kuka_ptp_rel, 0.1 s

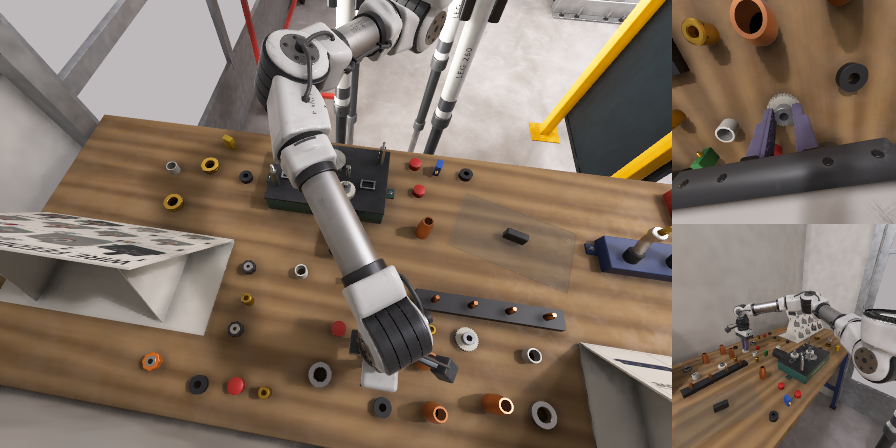R joints 35 105 -107 74 -70 78 -55, 858 6 25, 0 1 -100, 100 0 0, 21. Torso joints 587. Base. Camera 911 -53 609, -44 -7 -90, -16 99 0

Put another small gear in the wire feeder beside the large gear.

PTP_REL {A1 0.12, A2 0.50, A3 0.36, A4 0.08, A5 0.32, A6 0.49, A7 -0.01}
GRIP(11.3)
